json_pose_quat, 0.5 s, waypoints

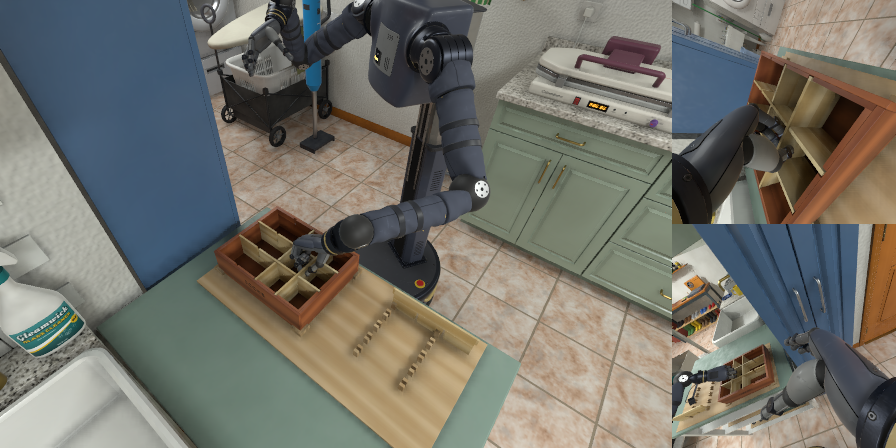R 449 -59 405, -8 84 -53, 99 1 -13, 96, tips 15 -12 123, 21 106 124, 4 106 125, -13 107 122, -28 104 102. L 501 435 72, 41 14 -90, -29 96 2, 0, tips 17 -41 122, 21 -57 124, 3 -53 122, -10 -40 66, -21 -39 60. Base. Camera 630 998 809, -25 -67 -70, -94 33 1
{"right": {"position": [0.449, -0.059, 0.405], "rotation": [0.381, -0.638, -0.601, -0.295], "gripper": 0.096, "thumb": [0.015, -0.012, 0.123], "index": [0.021, 0.106, 0.124], "middle": [0.004, 0.106, 0.125], "ring": [-0.013, 0.107, 0.122], "little": [-0.028, 0.104, 0.102]}, "left": {"position": [0.501, 0.435, 0.072], "rotation": [0.217, -0.141, 0.965, 0.043], "gripper": 0.000, "thumb": [0.017, -0.041, 0.122], "index": [0.021, -0.057, 0.124], "middle": [0.003, -0.053, 0.122], "ring": [-0.010, -0.040, 0.066], "little": [-0.021, -0.039, 0.060]}, "base": [0.000, 0.000, 0.000]}

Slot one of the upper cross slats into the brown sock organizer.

{"right": {"position": [0.449, -0.058, 0.405]}, "left": {"position": [0.501, 0.435, 0.071], "rotation": [0.216, -0.141, 0.965, 0.042], "gripper": 0.008, "thumb": [0.017, -0.036, 0.123], "index": [0.022, -0.061, 0.125], "middle": [0.002, -0.057, 0.122]}}
